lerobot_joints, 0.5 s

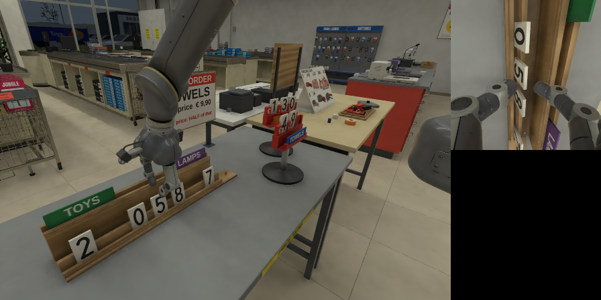R joints -57 56 -13 87 4 30 9, 536 478 937, 21 9 -97, 89 40 23, 24, tips 0 -25 176, 30 125 157, 0 23 178, -30 123 159. Torso joints 917. Base. Camera -7 539 1289, 82 -39 -43, -42 -91 2
{"j1.pos": -56.7, "j2.pos": 56.2, "j3.pos": -13.4, "j4.pos": 86.6, "j5.pos": 3.6, "j6.pos": 30.4, "j7.pos": 8.7, "grip.pos": 16, "thumb_x.pos": 0.0, "thumb_y.pos": -25.1, "thumb_z.pos": 176.1, "index_x.pos": 30.3, "index_y.pos": 124.7, "index_z.pos": 157.0, "middle_x.pos": 0.0, "middle_y.pos": 22.6, "middle_z.pos": 178.0, "ring_x.pos": -30.3, "ring_y.pos": 122.7, "ring_z.pos": 158.9, "t1.pos": 917.1, "forward.pos": 0.0, "left.pos": 0.0, "turn_left.pos": 0.0}

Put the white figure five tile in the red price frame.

{"j1.pos": -56.4, "j2.pos": 56.4, "j3.pos": -13.0, "j4.pos": 87.0, "j5.pos": 4.1, "j6.pos": 29.1, "j7.pos": 8.8, "grip.pos": 16, "thumb_x.pos": 0.0, "thumb_y.pos": -25.8, "thumb_z.pos": 176.2, "index_x.pos": 30.3, "index_y.pos": 124.8, "index_z.pos": 157.2, "middle_x.pos": 0.0, "middle_y.pos": 22.4, "middle_z.pos": 178.0, "ring_x.pos": -30.3, "ring_y.pos": 125.0, "ring_z.pos": 156.6, "t1.pos": 917.1, "forward.pos": 0.0, "left.pos": 0.0, "turn_left.pos": 0.0}
